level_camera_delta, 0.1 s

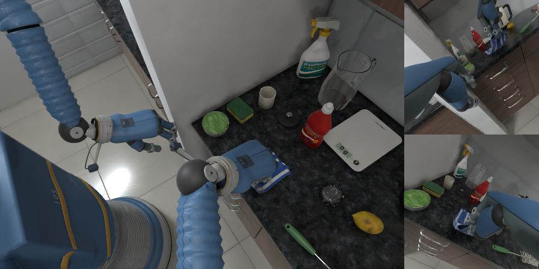R 63 757 273, 6 100 4, 85 -7 52, 0, tips 27 63 198, 43 81 200, 13 83 199, -18 68 90. L -229 830 424, 26 96 11, -90 28 -34, 34, tips 26 -45 198, 42 -105 200, 11 -104 199, -19 -64 106. Camera 865, -9 87 48, 99 10 0

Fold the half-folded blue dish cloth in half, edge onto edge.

R500501500500500500500t503535486i494483493m497485492r500500500 L500500500t500501500r500499500
